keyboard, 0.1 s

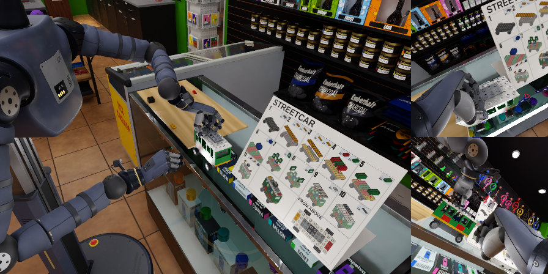R -77 601 698, 78 50 38, 45 -87 22, 0, tips 21 44 80, 18 47 124, 6 43 74, -10 40 66, -22 39 60. L 21 569 823, 21 95 -25, -88 7 -48, 16, tips 17 -25 106, 17 -67 108, 6 -43 69, -10 -41 61, -22 -40 56. Base. Camera 674, 0 58 82, 100 0 0

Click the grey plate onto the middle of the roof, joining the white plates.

L> x2
